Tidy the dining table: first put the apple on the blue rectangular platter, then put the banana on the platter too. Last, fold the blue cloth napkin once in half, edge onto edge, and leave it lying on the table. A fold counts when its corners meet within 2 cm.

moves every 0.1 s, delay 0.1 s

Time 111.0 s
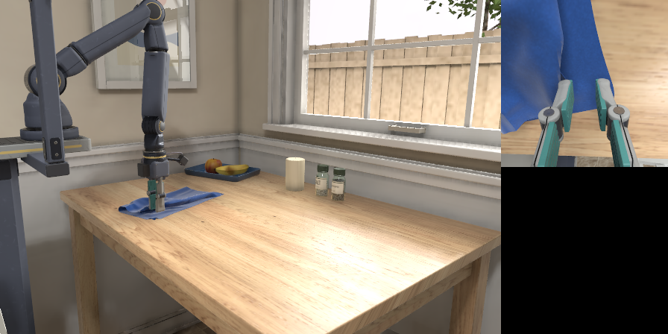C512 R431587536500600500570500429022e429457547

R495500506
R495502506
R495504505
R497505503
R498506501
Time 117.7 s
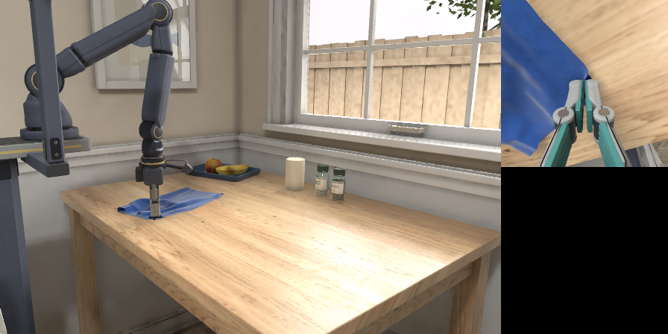C512 R432589529499600505520505402001e437459536

R500504501
R500505501
R500504500
R500502500
hold
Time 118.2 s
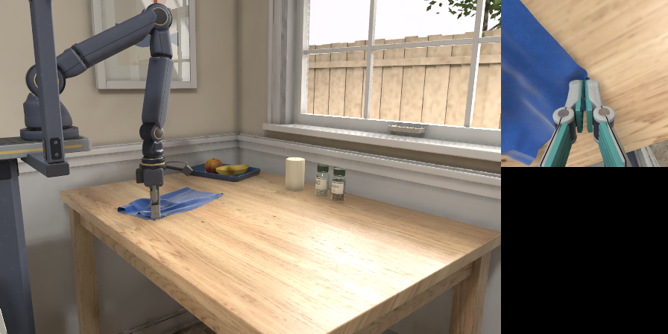C512 R432591529500600500520500402001e435460541

hold
R503502498500498500500
R507502495500497500500
R509501493500497500500
R508501493500497500500
R508502493500496500500
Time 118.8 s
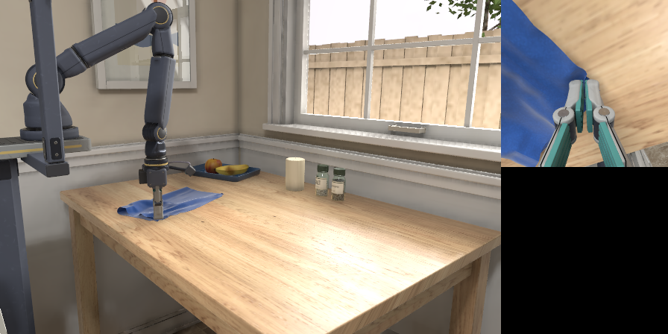C512 R435591527500600500524500403001e437460538

R508501494500496500500
R508501494500497500500
R507502494500497500500
R504501496
hold
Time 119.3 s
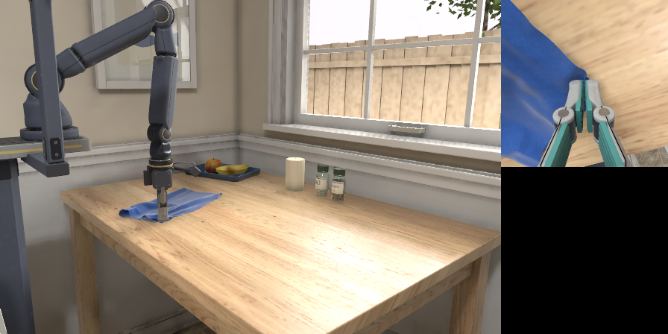C512 R438591524500600501530501405001e439460533

hold
hold
hold
Re498503509
Re496503514
Re496504515
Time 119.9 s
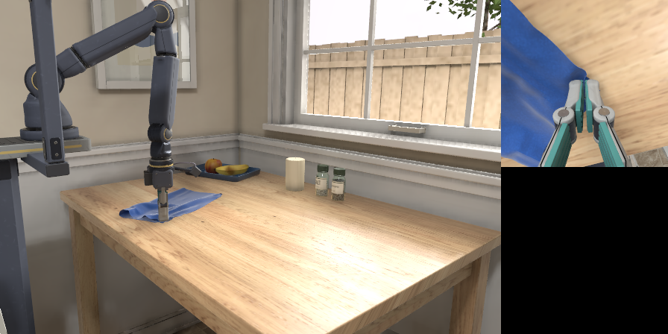C512 R439591524500600501530501405001e439460533

R500501501501500501500
R501500501503500501500
R500499500507499502500e507498478
R500498499510499503500e510497463
R500497498512500503500e512498450
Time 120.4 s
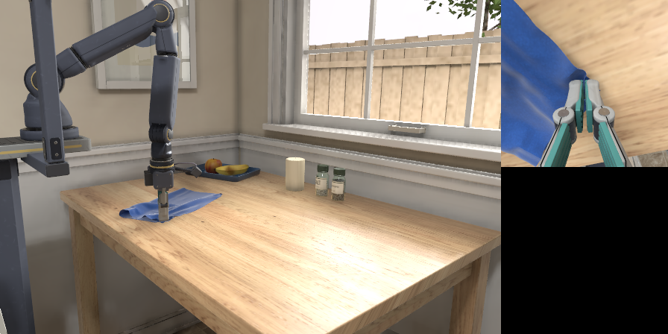C512 R439591524497600508531508405001e440460531

R500498497514500504500e511501442
R501499496514500504500
R501499495513500503500
R501499496510500503500
R500500497507500502517
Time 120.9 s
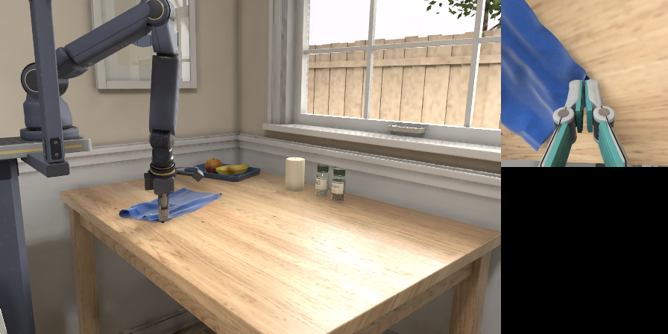C512 R439590522492595531529532410001e444461505

R500500498504500501500
hold
hold
hold
hold
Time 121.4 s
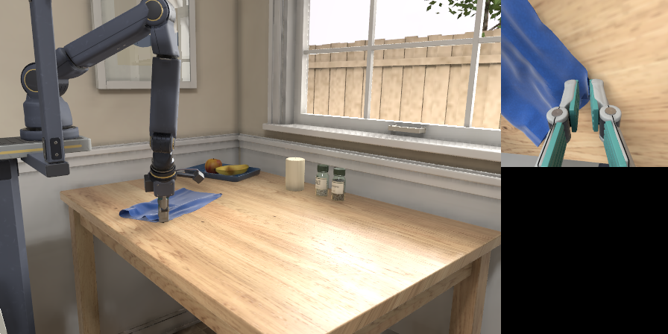C512 R439590521490593536528537412014e445462502

hold
hold
R500493497
R501485494
R503481493
R503479492499500500512
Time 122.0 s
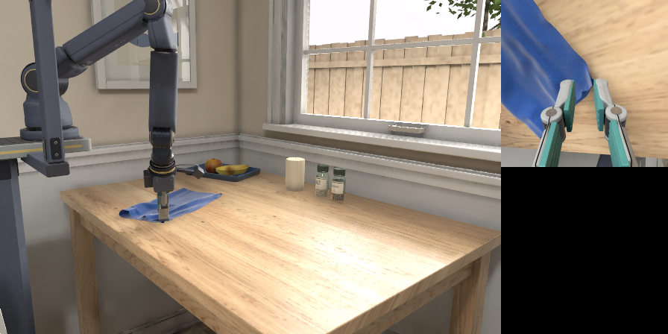C512 R440585520490593536529537412018e443459503

R504476489495500499500
R507473488491500498530
R509468485487500497500
R510465484484500496540
R511465484484500496535
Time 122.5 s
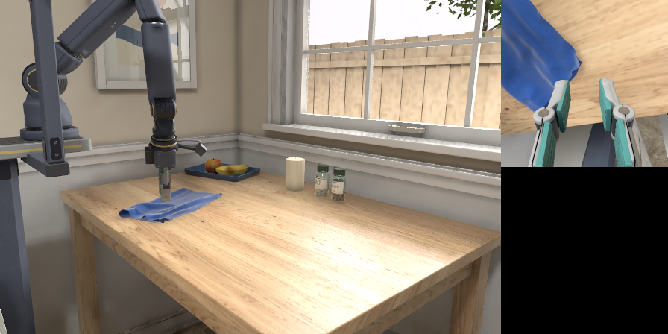C512 R443570513494598521530522407033e432445513

R510469485486500496533
R508476489489500497500
R505485493492500498500
R503493496
hold
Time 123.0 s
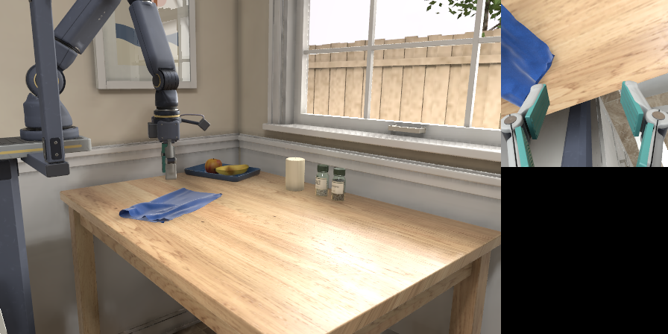C512 R447557507500600501530501405070e417435527

R500500500499500500500
R500500500
Re500499497
hold
hold
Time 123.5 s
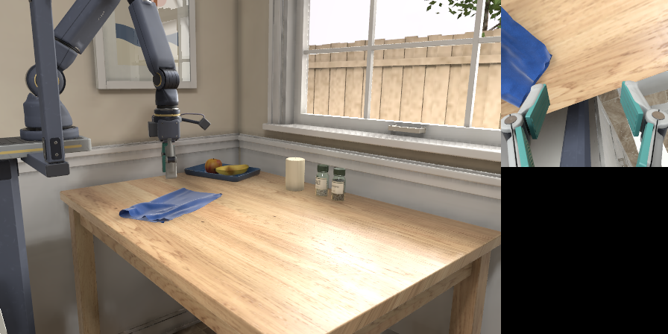C512 R447556507500600500530500405070e416435528

R502502506500496500497
R504505514500490500490
R506507525500484499500
R509509534500478499481
R511512540500473499500
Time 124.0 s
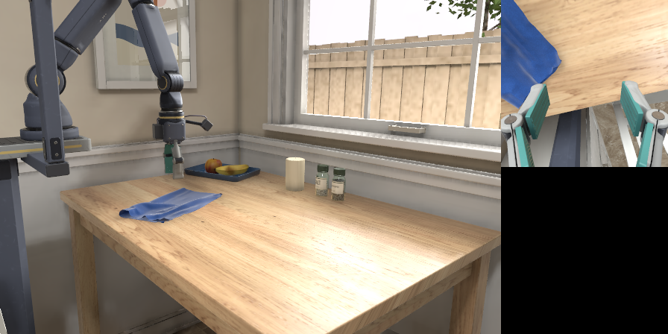C512 R449559515501600500547500412070e417436530

R511513544500470499473
R512513547500469498500e504512518
R513513547500469498478
R513513547500469498500e502516525
R512513547500469499487e500518528
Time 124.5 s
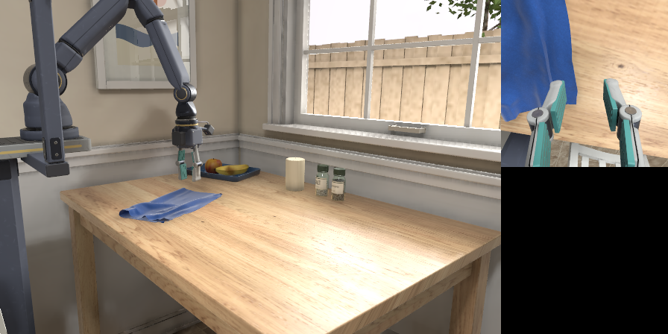C512 R456566539503600500588497452033e419443541

R512514547500469499500e498520528
R513514547500469498485e499521525
R513513546501469498500e498522524
R512513546501469499487e498523524
R512513546500469499500e497525523
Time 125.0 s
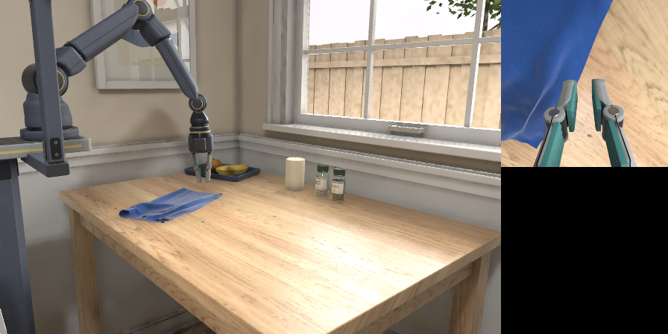C512 R463574565505600502599495510014e418454557

R512513545500470498489e498526521
R511513538500474498500e498525518
R508513529500479499500e500522513
R505516518501488499500e504519508
R503520508501496499500
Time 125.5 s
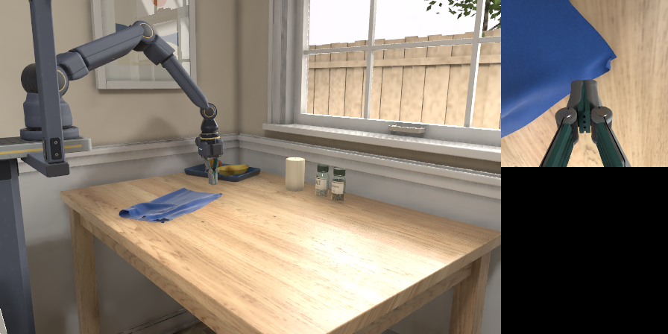C512 R468581586505600503583494555000e417468568

R502520502
R501517500
R500513500
R500509500
hold
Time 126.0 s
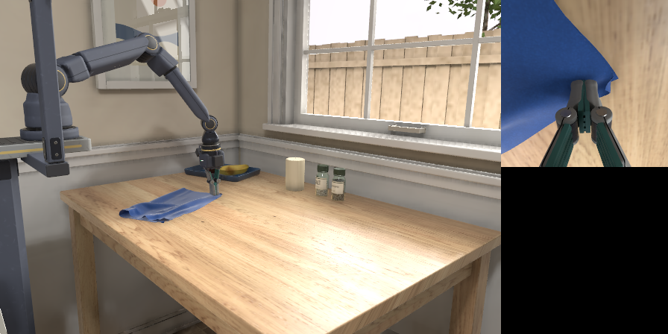C512 R468591587506600504582493556000e419476570

R500501500
hold
hold
R500501500
R500502500
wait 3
R501501501500500500510
R503501502500500500514
R504501502
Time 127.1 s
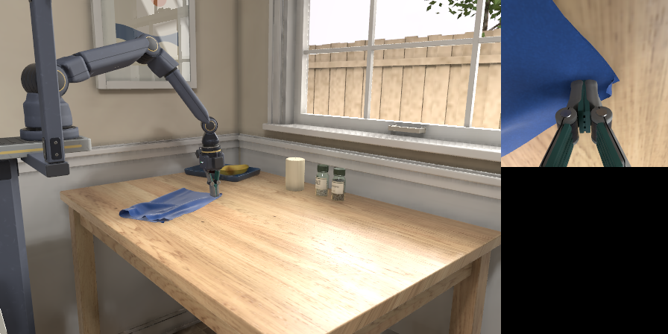C512 R468591587506600504582493556000e420477570

R503501502500500500521
R503501501
R503502501500500500517
R503502501
R502502501500500500507
